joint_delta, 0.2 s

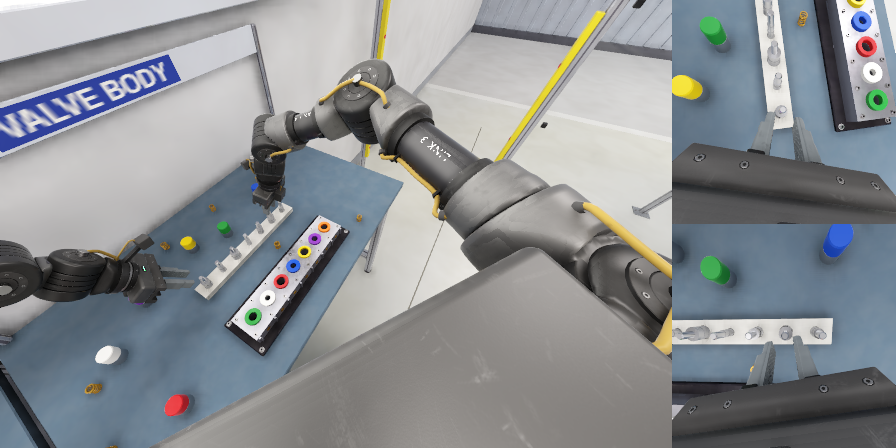R joints 95 3 -124 68 -46 10 -64, 652 -39 100, 19 19 -96, 71 -70 1, 26. L joints 95 49 -123 111 -32 2 -107, 499 224 104, 13 -50 -86, -97 -26 0, 26. Torso joints 830. Base. Camera 117 -30 657, 54 -26 -80, -43 -90 0

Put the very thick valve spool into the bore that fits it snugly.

R498499500499501497501500 L490502502497506495494500 T501 B500500500
